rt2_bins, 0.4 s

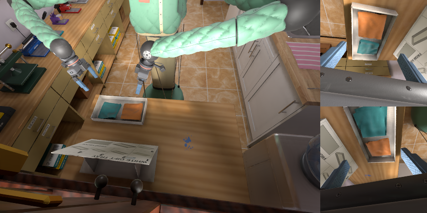R 574 -316 251, 18 35 -92, -98 -1 -20, 110. L 573 -29 253, 18 -34 -92, 98 0 19, 110. Base. Camera 1078 174 868, -52 -11 -85, -12 99 -5

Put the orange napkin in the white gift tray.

0 125 126 130 129 129 128 0 125 128 130 128 129 128 0 128 128 128
